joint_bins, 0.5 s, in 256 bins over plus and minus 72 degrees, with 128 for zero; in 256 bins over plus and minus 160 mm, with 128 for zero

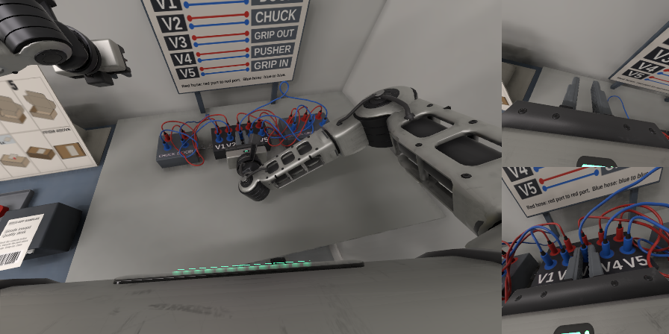R joints 73 10 -126 100 -16 -89 -57, 492 6 60, 97 14 -17, 14 -99 0, 12. L joints 98 64 -97 114 47 -67 -109, 555 300 239, 75 13 -64, 17 -98 0, 23. Torso joints 425. Base. Head -3 57. Camera 110 -4 464, 54 -3 -84, -6 -100 0

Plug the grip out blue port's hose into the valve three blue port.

128 128 128 128 128 128 128 53 128 128 128 128 128 128 128 53 128 128 128 128 128 128
